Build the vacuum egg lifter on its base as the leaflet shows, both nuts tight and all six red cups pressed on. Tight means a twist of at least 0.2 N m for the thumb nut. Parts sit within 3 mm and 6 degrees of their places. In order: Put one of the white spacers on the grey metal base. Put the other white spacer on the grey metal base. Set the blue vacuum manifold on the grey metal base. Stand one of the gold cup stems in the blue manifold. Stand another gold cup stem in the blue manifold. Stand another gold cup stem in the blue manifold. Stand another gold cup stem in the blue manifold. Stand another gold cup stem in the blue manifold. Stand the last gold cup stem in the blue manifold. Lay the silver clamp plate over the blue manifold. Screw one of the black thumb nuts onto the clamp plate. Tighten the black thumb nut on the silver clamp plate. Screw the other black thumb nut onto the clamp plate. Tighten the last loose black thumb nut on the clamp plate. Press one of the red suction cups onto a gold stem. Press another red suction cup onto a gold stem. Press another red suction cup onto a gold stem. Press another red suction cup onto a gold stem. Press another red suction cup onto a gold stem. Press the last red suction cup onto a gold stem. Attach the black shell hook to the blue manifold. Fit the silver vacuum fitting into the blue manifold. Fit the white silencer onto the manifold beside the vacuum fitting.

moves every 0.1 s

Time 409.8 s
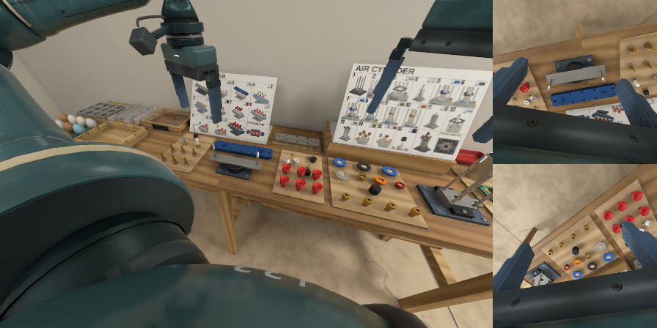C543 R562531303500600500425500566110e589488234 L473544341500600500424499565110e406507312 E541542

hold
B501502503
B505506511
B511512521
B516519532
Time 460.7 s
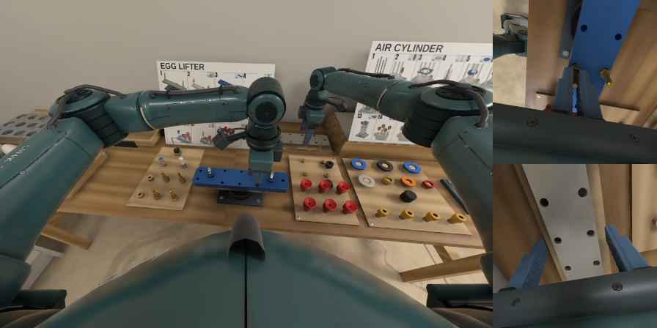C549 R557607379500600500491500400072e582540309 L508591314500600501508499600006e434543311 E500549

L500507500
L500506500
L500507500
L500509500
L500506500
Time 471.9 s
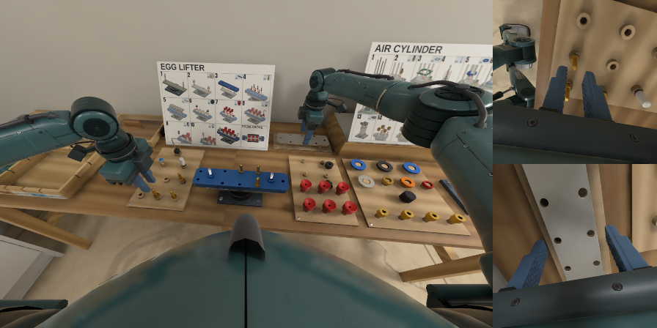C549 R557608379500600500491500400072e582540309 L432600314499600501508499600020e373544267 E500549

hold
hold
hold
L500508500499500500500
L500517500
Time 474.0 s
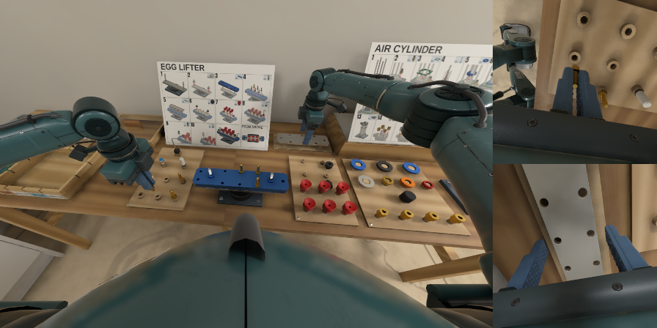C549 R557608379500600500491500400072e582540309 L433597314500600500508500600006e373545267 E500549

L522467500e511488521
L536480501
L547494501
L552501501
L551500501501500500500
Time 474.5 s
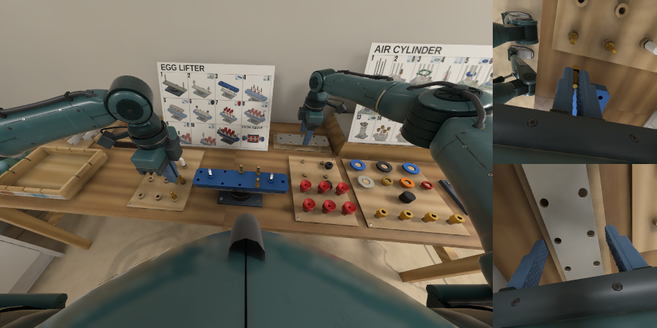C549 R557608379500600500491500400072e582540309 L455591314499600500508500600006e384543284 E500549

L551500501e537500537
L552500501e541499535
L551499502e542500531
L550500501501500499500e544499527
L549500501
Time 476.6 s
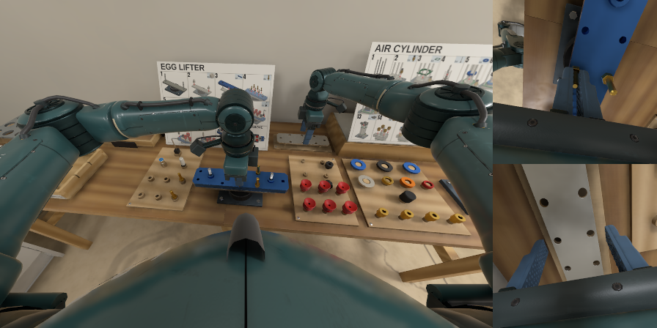C549 R557608379500600500491500400072e582540309 L496596315500600503508498600006e421546308 E500549

hold
L500501500500500500514
hold
hold
L500500500
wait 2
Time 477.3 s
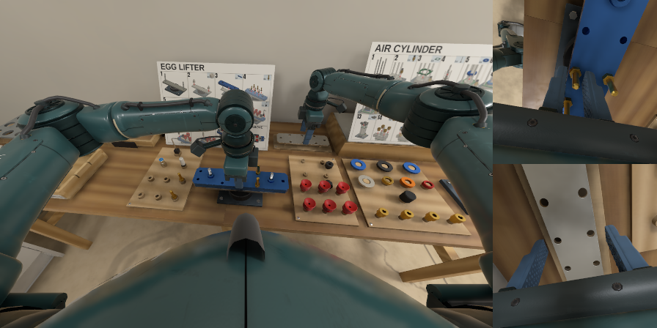C549 R557608379500600500491500400072e582540309 L496596315500600502508498600020e421546308 E500549

L499489500
L496479501
L481478506
L464483510499500500500
L453491513
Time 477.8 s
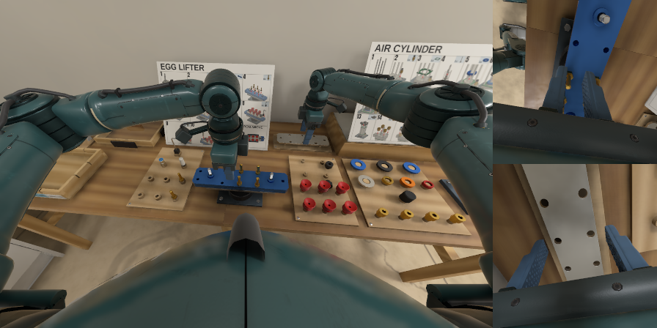C549 R557608379500600500491500400072e582540309 L487588318500600502508498600020e414542306 E500549

L449497514e458495479
L446500515499500501500
L446500515
L447500515
L449503515499500500500
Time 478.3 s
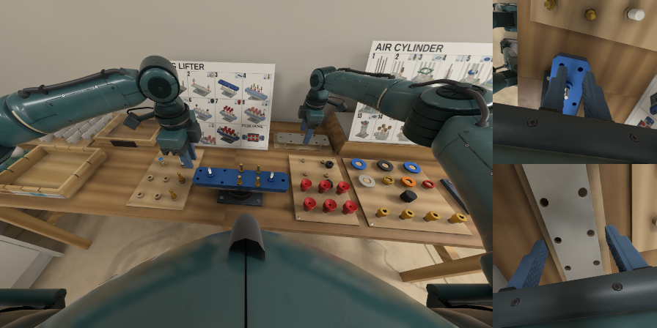C549 R557607379500600500491500400072e582539309 L459586325500600501508499600020e392541293 E500549

L460517512
L474531508
L488533504
L496526501
L500514500
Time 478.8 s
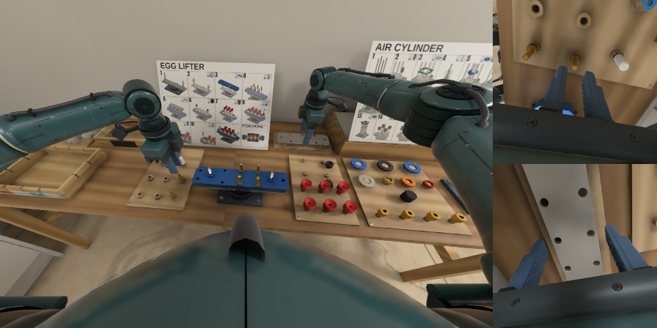C549 R557607379500600500491500400072e582539309 L447599329500600500508500600020e386546286 E500549

hold
hold
L500500500
L500501500
L500508500e499499499
L500516500
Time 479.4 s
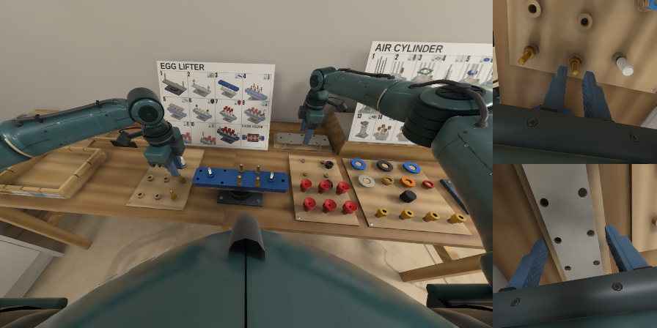C549 R557607379500600500491500400072e582540309 L447603329499600500508500600020e386547286 E500549

L500520500
L500519500
L500510500
hold
hold
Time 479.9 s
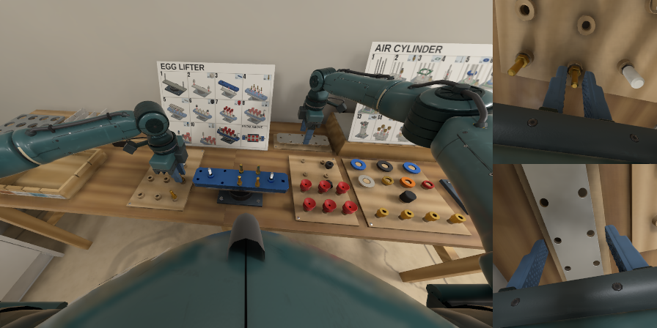C549 R557607379500600500491500400072e582540309 L447609329499600500508500600020e386550285 E500549

L500500500501500500479
hold
hold
hold
hold
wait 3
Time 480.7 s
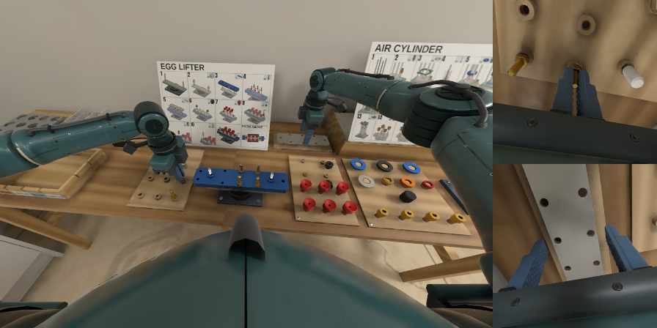C549 R557607379500600500491500400072e582540309 L447609329499600501508499600006e386550285 E500549

L500493500
L500483500
L500471500
L501463500
L505456500
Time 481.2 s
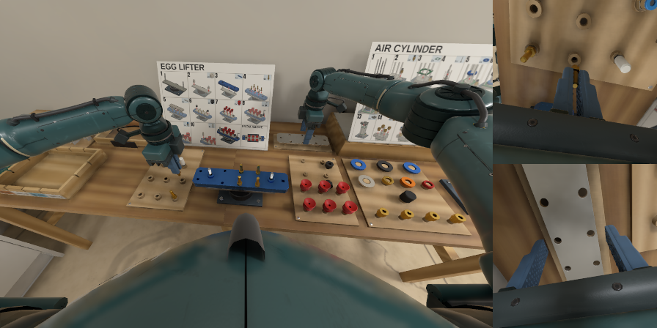C549 R557607379500600500491500400072e582540309 L447598329500600501508499600006e385546286 E500549

L512455499
L529471498e519485520
L545488498
L553498498
L554500498501500500500
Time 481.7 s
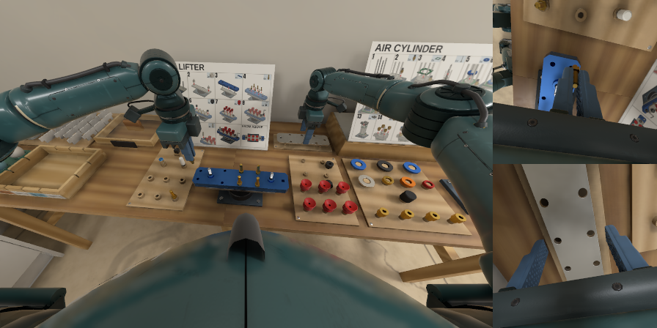C549 R557607379500600500491500400072e582540309 L464585328499600501508499600006e397540297 E500549

L551503498
L546506498501500499500
L530513499
L514517500
L504512500
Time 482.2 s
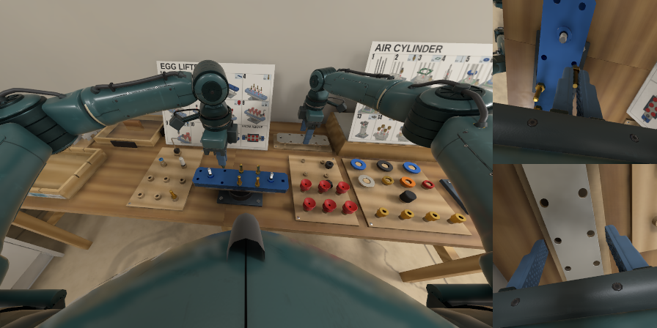C549 R557607379500600500491500400072e582540309 L484590328500600502508498600006e412543306 E500549

hold
hold
L500500500
hold
L500503499
L500505499
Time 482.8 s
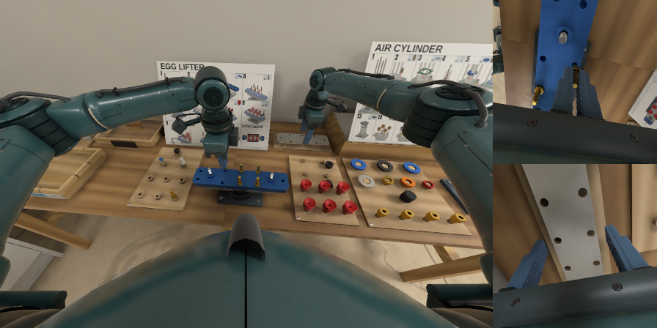C549 R557607379500600500491500400072e582540309 L484591327500600502508498600006e412543305 E500549

L499506499
L499506500
L500508500
L500509500
L500506500
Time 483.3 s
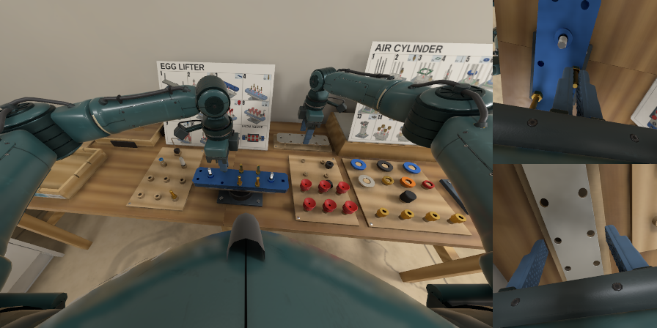C549 R557607379500600500491500400072e582540309 L484595327500600502508498600006e412545305 E500549

hold
hold
L500501500499500500514
hold
L500500500
